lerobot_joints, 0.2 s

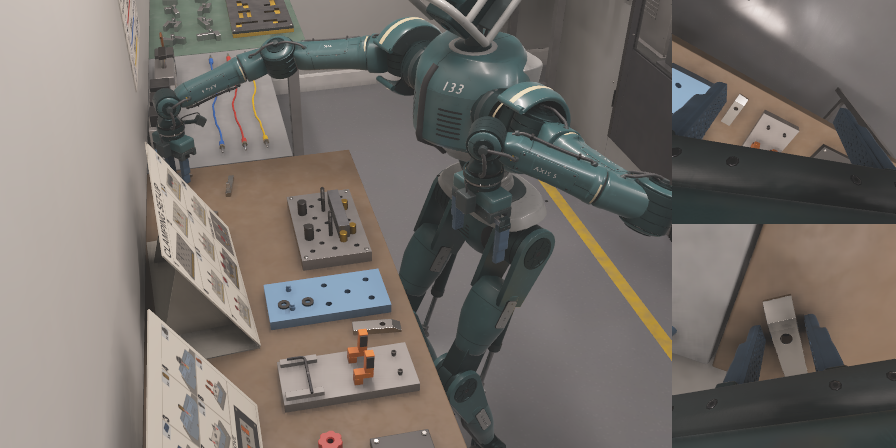R joints 86 43 -110 36 -73 74 149, 570 -493 13, 0 1 -100, -37 93 1, 42. L joints 110 92 -83 134 109 -109 46, 269 351 226, 0 0 -100, 0 100 0, 110. Torso joints 428. Base. Camera 1046 1267 1108, -38 -72 -58, -87 49 -3
{"right_j1.pos": 85.5, "right_j2.pos": 43.5, "right_j3.pos": -109.9, "right_j4.pos": 36.0, "right_j5.pos": -72.6, "right_j6.pos": 74.1, "right_j7.pos": 148.6, "right_grip.pos": 38, "left_j1.pos": 109.8, "left_j2.pos": 91.8, "left_j3.pos": -83.1, "left_j4.pos": 134.3, "left_j5.pos": 108.9, "left_j6.pos": -109.2, "left_j7.pos": 45.7, "left_grip.pos": 100, "t1.pos": 428.4, "forward.pos": 0.0, "left.pos": 0.0, "turn_left.pos": 0.0}

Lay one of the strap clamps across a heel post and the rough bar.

{"right_j1.pos": 85.8, "right_j2.pos": 43.8, "right_j3.pos": -110.1, "right_j4.pos": 36.9, "right_j5.pos": -73.0, "right_j6.pos": 73.7, "right_j7.pos": 149.2, "right_grip.pos": 14, "left_j1.pos": 109.8, "left_j2.pos": 91.7, "left_j3.pos": -83.1, "left_j4.pos": 134.2, "left_j5.pos": 108.9, "left_j6.pos": -109.2, "left_j7.pos": 45.7, "left_grip.pos": 100, "t1.pos": 428.4, "forward.pos": 0.0, "left.pos": 0.0, "turn_left.pos": 0.0}
